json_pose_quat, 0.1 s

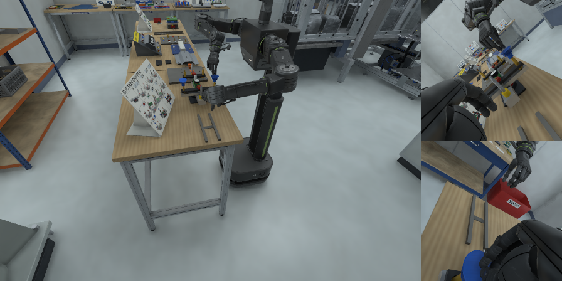R 344 42 1085, 0 1 -100, 44 90 0, 0, tips 13 36 102, 19 44 104, 5 43 104, -8 34 54, -18 33 49. L 445 355 1070, 0 -34 -94, -1 94 -34, 52, tips 13 -7 105, 20 -71 106, 6 -72 105, -9 -34 55, -18 -33 50. Base. Camera 655 1177 1595, -19 -71 -67, -97 23 2
{"right": {"position": [0.344, 0.042, 1.085], "rotation": [0.000, -0.225, -0.974, -0.003], "gripper": 0.000, "thumb": [0.013, 0.036, 0.102], "index": [0.019, 0.044, 0.104], "middle": [0.005, 0.043, 0.104], "ring": [-0.008, 0.034, 0.054], "little": [-0.018, 0.033, 0.049]}, "left": {"position": [0.445, 0.355, 1.070], "rotation": [0.003, 0.002, -0.985, 0.173], "gripper": 0.052, "thumb": [0.013, -0.007, 0.105], "index": [0.020, -0.071, 0.106], "middle": [0.006, -0.072, 0.105], "ring": [-0.009, -0.034, 0.055], "little": [-0.018, -0.033, 0.050]}, "base": [0.000, 0.000, 0.000]}

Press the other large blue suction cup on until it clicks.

{"right": {"position": [0.344, 0.042, 1.084], "thumb": [0.015, 0.048, 0.097], "index": [0.018, 0.038, 0.102], "middle": [0.004, 0.039, 0.102], "ring": [-0.008, 0.034, 0.052], "little": [-0.017, 0.033, 0.047]}, "left": {"index": [0.020, -0.072, 0.106], "ring": [-0.009, -0.034, 0.056], "little": [-0.017, -0.033, 0.050]}}
